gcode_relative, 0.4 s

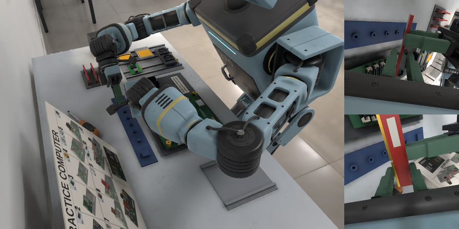R 524 -56 95, 0 70 -71, 0 71 70, 31. L 492 -29 106, 0 -73 -69, -6 -69 72, 19. Base. Camera 659 735 732, -29 -69 -66, -92 40 -2

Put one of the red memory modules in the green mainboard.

T1 G91 G1 X0.0 Y0.0 Z0.0 A0.0 B0.0 C0.0 S26.5
T2 G91 G1 X0.3 Y-7.5 Z-8.7 A-0.1 B-0.6 C-0.4 S14.9
